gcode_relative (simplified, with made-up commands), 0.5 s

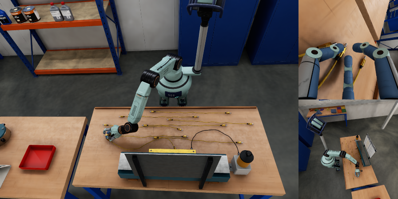R 502 -497 29, -10 -83 -54, -89 -17 42, 21, tips 0 -18 146, 16 9 147, -16 9 147. Base. Camera 1204 -18 1310, -62 -11 -78, -6 99 -10

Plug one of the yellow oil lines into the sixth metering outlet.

G91 G1 X-0.3 Y3.3 Z0.2 A0.2 B-0.1 C6.0 S20.8
